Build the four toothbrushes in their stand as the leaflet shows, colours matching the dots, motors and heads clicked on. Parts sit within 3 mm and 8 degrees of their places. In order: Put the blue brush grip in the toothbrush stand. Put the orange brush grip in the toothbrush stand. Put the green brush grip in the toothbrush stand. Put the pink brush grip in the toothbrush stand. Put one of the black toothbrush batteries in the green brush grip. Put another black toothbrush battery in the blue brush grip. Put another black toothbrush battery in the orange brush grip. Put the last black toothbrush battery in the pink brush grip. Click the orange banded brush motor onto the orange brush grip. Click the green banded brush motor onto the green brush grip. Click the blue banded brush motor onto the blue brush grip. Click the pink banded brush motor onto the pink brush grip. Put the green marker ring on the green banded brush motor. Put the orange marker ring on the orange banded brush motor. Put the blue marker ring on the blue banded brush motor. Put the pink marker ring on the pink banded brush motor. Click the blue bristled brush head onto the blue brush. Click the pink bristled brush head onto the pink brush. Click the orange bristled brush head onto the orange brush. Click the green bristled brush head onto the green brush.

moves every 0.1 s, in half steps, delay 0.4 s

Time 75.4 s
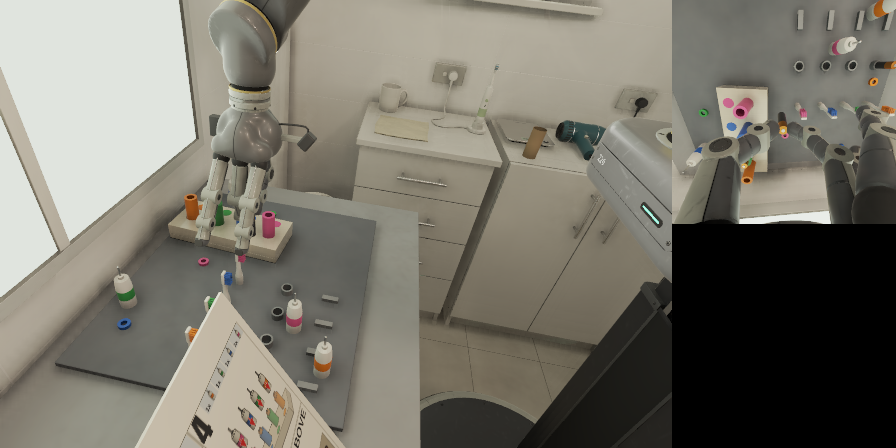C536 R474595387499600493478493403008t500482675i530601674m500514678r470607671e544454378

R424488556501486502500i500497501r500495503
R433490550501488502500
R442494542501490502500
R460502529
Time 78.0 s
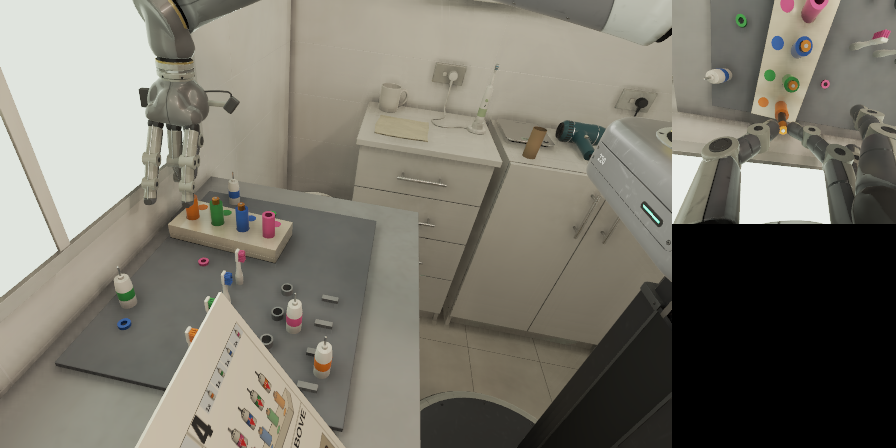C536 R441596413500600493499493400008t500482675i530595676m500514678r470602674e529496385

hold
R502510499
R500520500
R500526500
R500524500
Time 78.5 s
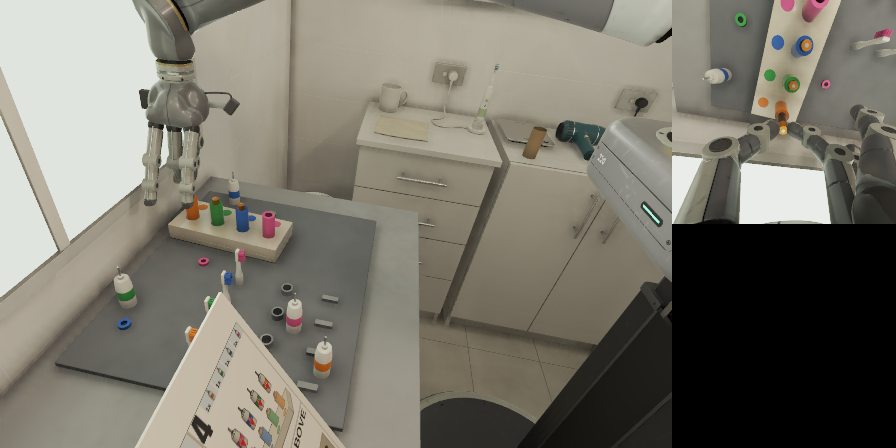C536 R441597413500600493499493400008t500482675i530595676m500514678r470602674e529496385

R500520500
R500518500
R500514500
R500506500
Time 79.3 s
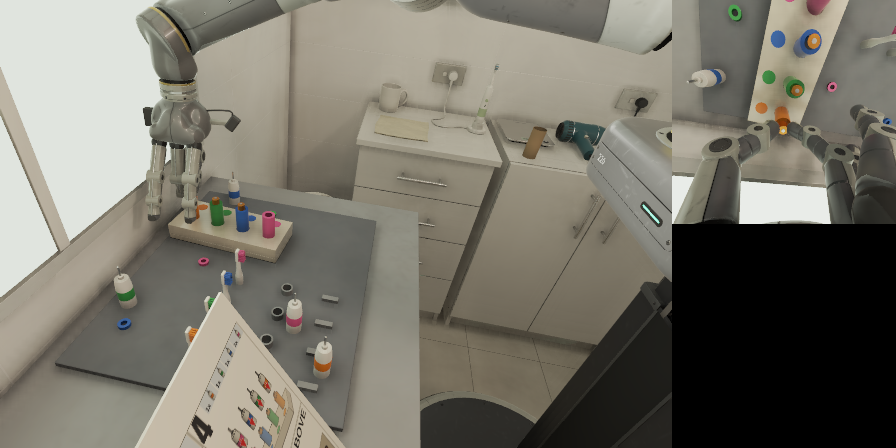C536 R441604413500600493499493400008t500482675i530595676m500514678r470602674e528502385

Rt500507498m500490496
Rt500502499m500496499
Rt500499500m500501500
Rt500498500m500502500
Rt500497500m500503500
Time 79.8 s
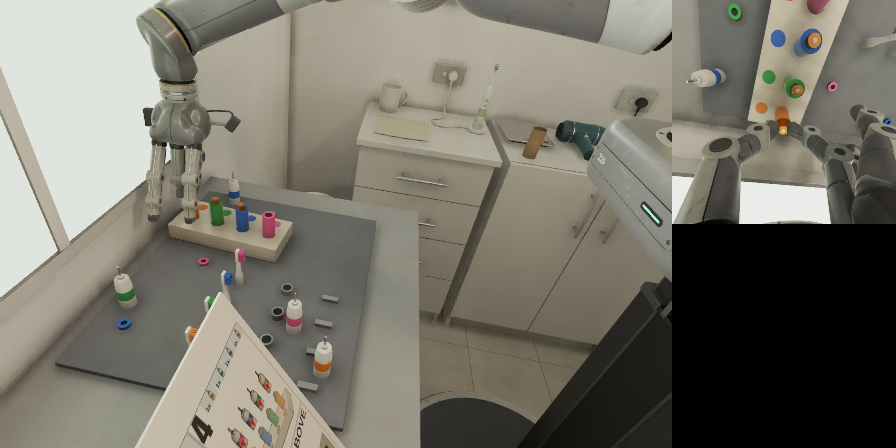C536 R441605413500600493499493400009t500482675i530595676m500514678r470602674e528502385

Rt500496500m500504500
Rt500493500i500514493m500508500r500511493
Rt500496500i500520489r500517489
Ri500522486r500518488
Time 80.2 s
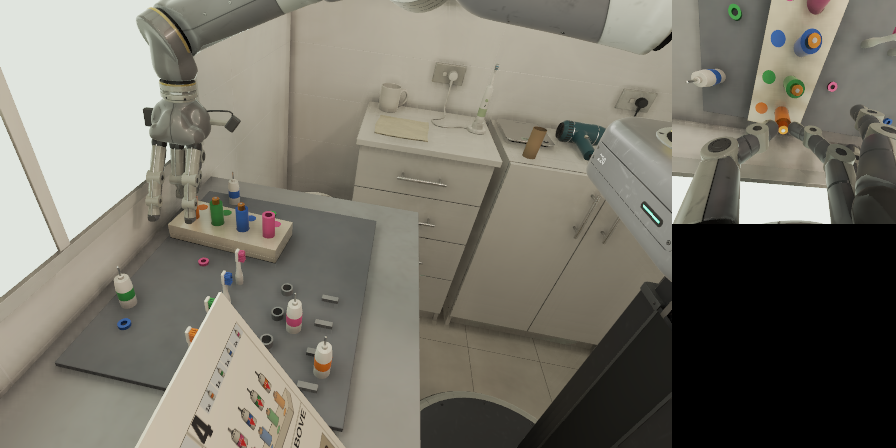C536 R441605413500600493499493400013t500480676i530595676m500516678r470602674e528502385

Ri500516489m500502500
R499496498i500511491r500508493
R501482497i500507494
R505466491500496500500
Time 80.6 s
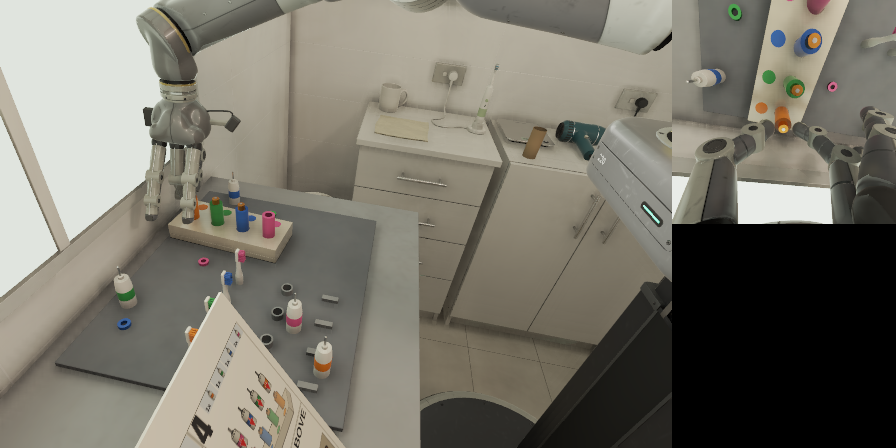C536 R441605413500600493499493400025t500475676i530612667m500523678r470616665e528502385

R516458473500488500500i500503498r500505496
R530462449500480500500
R539472430500472500500
R545482420499466498500
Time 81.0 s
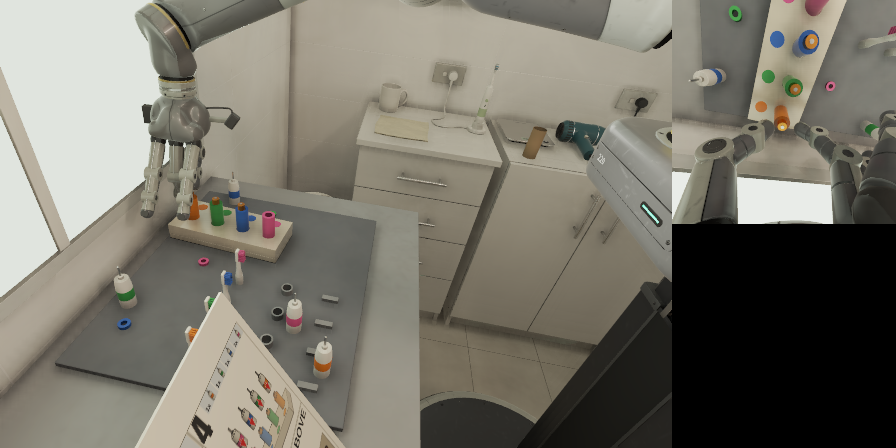C536 R441601412500600493501493400026t500475676i530623658m500524678r470620661e529497385

R548492417499464498500
R547500415499464498500
R547504415499466498500
R547506415499466498500
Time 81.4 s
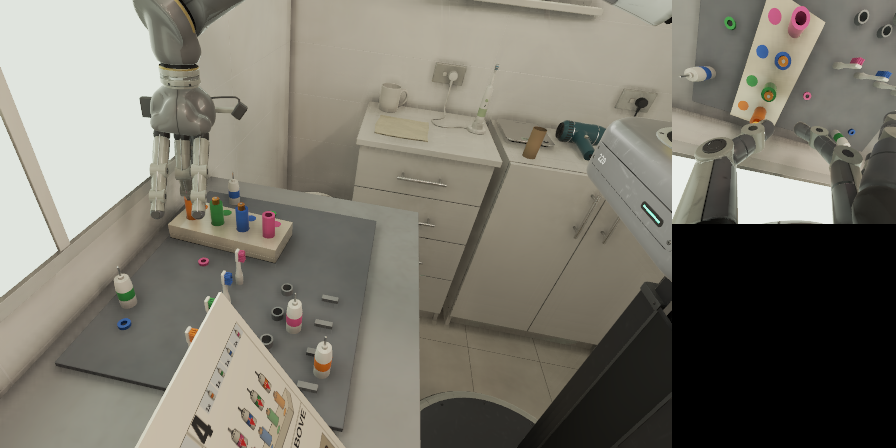C536 R449595398501600493521493402026t500475676i530625657m500524678r470625657e533478383

R547508415499464498500
R546510418499464498500
R545512416499466498500
R547514415500466500500
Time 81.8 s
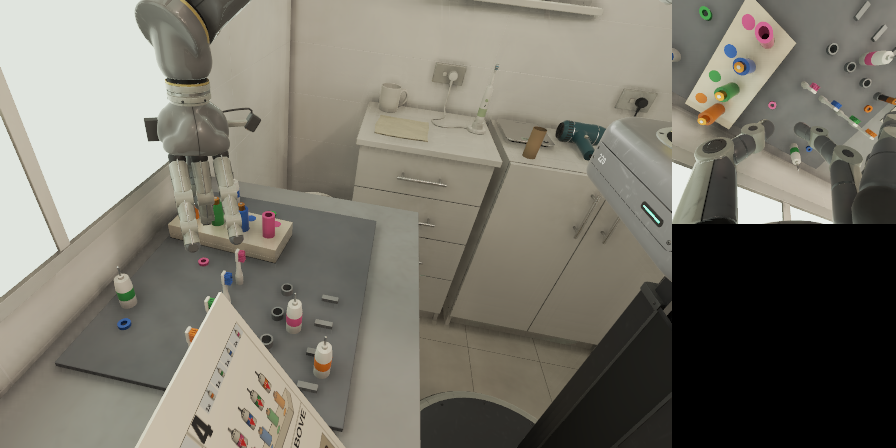C536 R459595379503600494546493412026t500475676i530625657m500524678r470625657e536466378

R547516415500464500500
R547514415499464498500
R548516417499466498500
R545518416500466500500
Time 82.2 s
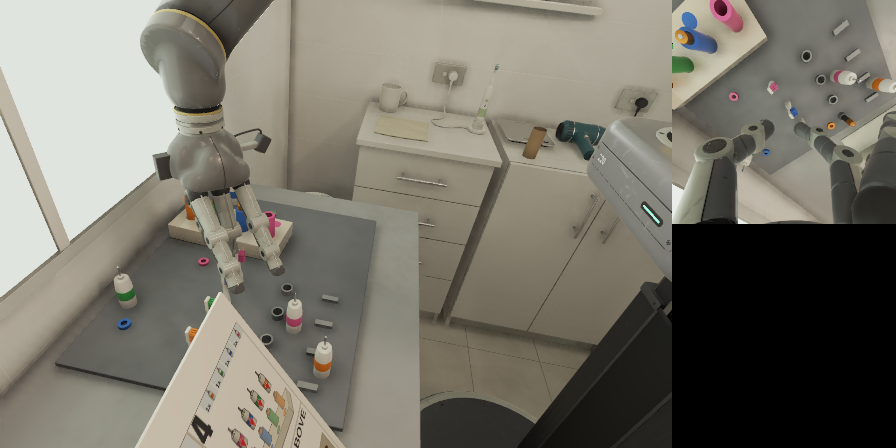C536 R469598361504600495568494427026t500475676i530625657m500524678r470625657e537460372

R543518421500468500500
R540518429499470498500
R530514449499478498500
R517512466500486500500
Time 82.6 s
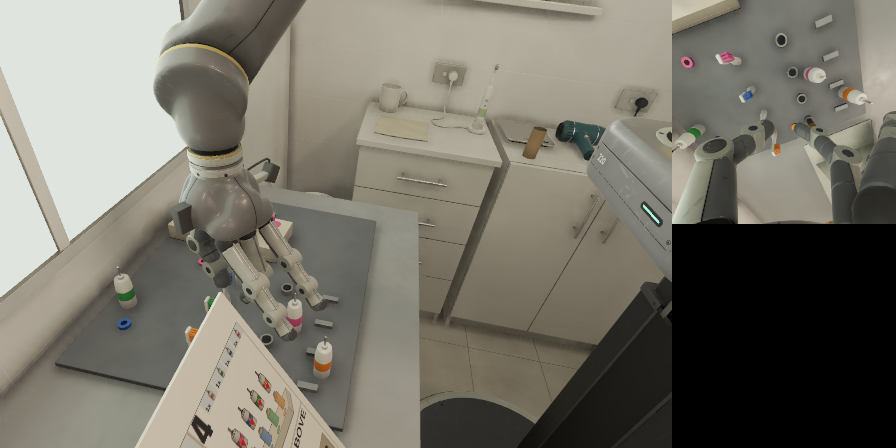C536 R478601344505600496584493446026t500475676i530625657m500524678r470625657e537458367

R510510482
R504510494
hold
R499502503
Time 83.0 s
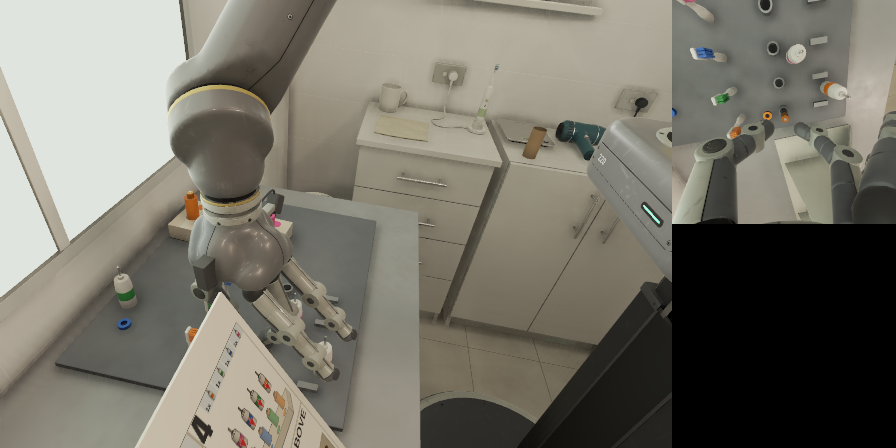C536 R486605331506600498593493463026t500475676i530625657m500524678r470625657e535457360

hold
hold
R500508500500498500500
R498516501
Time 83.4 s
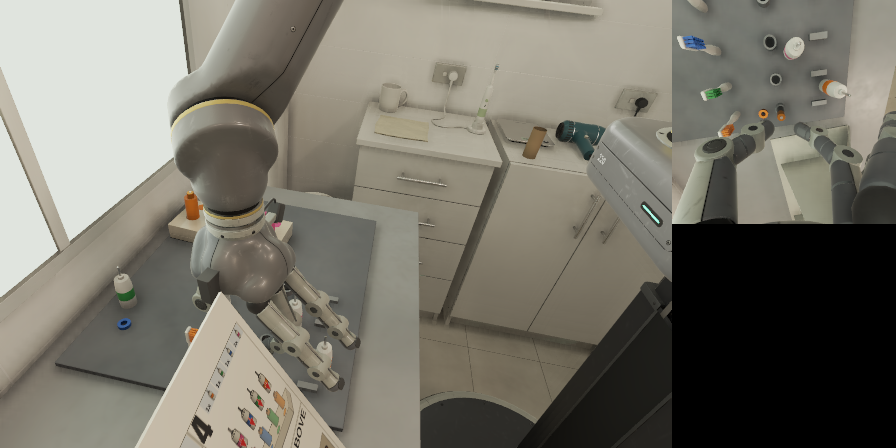C536 R487606329506600498593493465026t500475676i530625657m500524678r470625657e534458358

R498524501
R499528503
R499528503
R500524500
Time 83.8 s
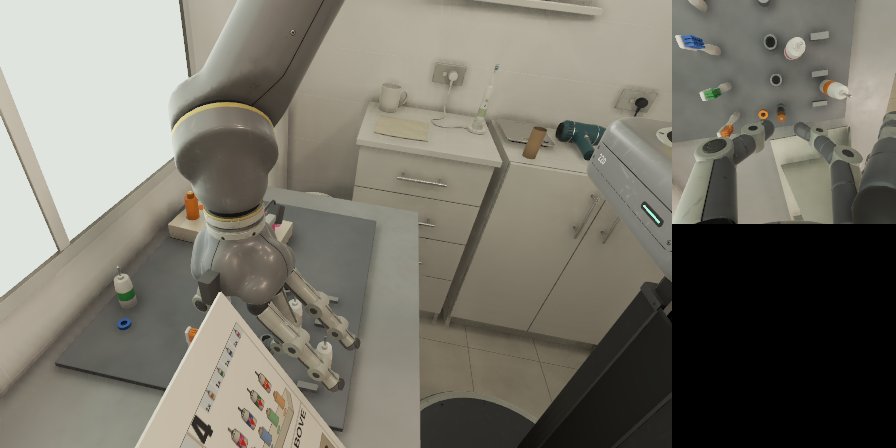C536 R486608329506600498594493466026t500475676i530625657m500524678r470625657e534460358

R500518500
R500512500
R500506500
hold
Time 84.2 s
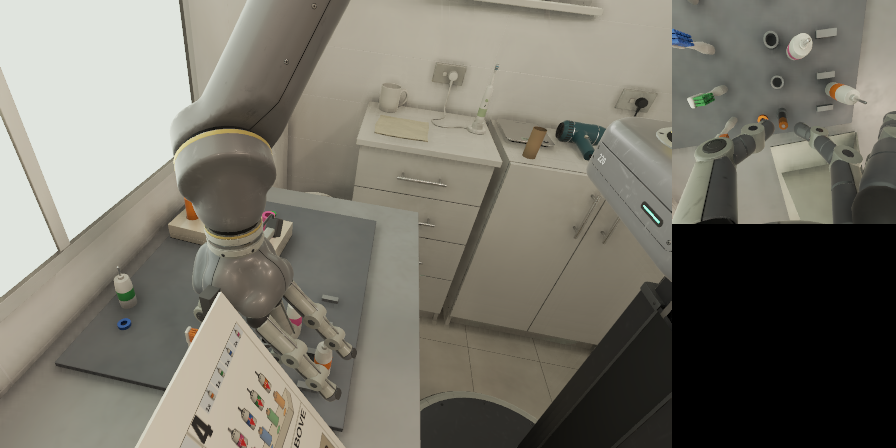C536 R486614329507600498594493465026t500475676i530625657m500524678r470625657e531464358

hold
R502500499
Rt500504500m500495500
R500500500t500505500m500494500
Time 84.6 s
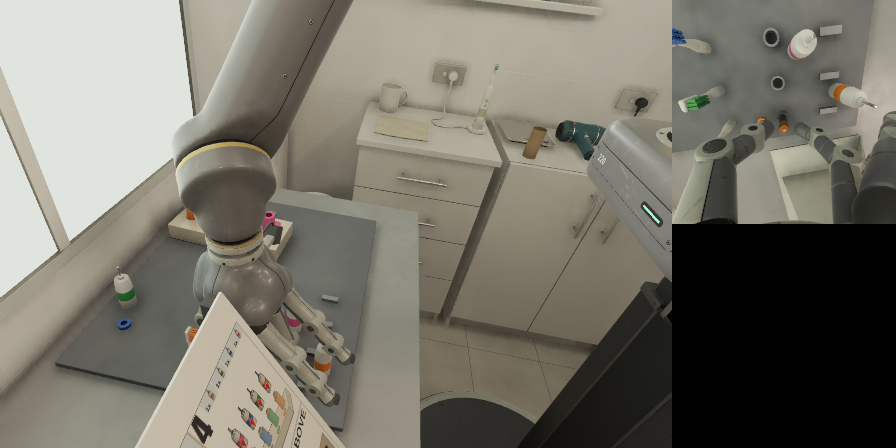C536 R486616329506600498594493466026t500475676i530625657m500524678r470625657e530465358

hold
Rt500505500m500494499
Rt500505500m500494499
Rt500505500m500494500
Rt500500501m500499500
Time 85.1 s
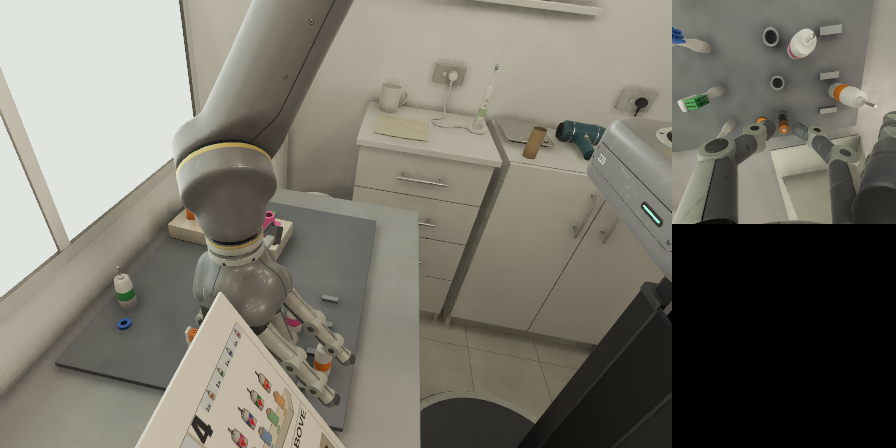C536 R486616329506600498594493466017t500478676i530625657m500519678r470625657e530465358

Rt500503499i500499501m500494498r500498502
Rt500506497i500495504m500489495r500494505
Rt500509495i500492506m500485493r500493506
R500498500t500509496i500492506m500486494r500492506
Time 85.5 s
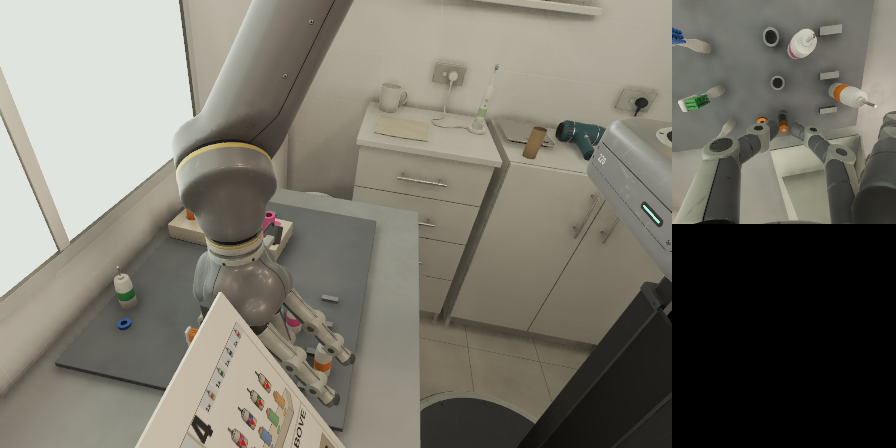C536 R486616329506600498594493466011t500482676i530625657m500516679r470625657e530465358

R500482500t500510496i500492506m500485494r500492506
R500462500i500492506r500492506
R501444502t500509497i500492505r500492505
R500434509500502500500i500492505r500492505
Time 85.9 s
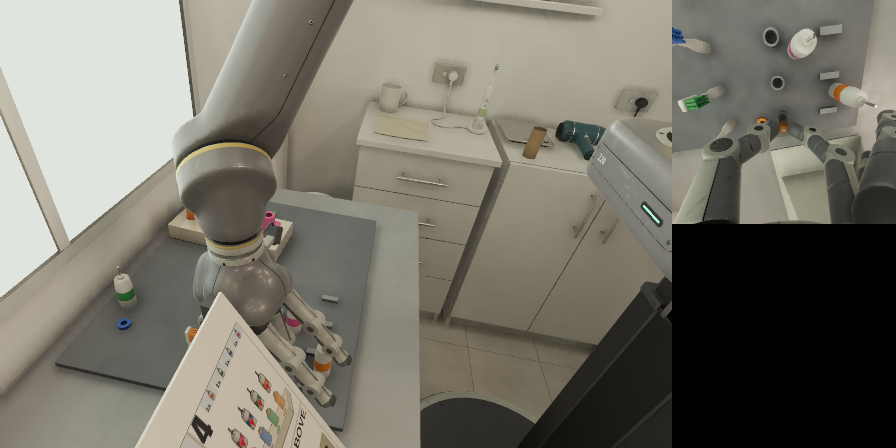C536 R486616329506600498594493466009t500482675i530617663m500514678r470618662e530465358

R497434532500508500500i500492505r500492505
R494440555499512498500i500492505r500492505
R496452579499516498500i500492505r500492505
R494464593499520498500i500492504r500494503
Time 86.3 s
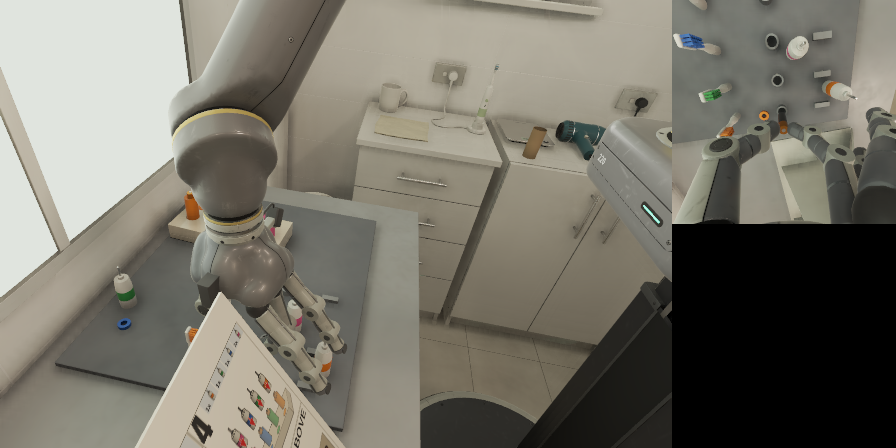C536 R486605330506600498593494465008t500482675i530608669m500514678r470608669e535457359

R493474595500522500500
R492480598500522500500
R493484600500522500500i500497501r500497501
R493488602500522500500e518500536
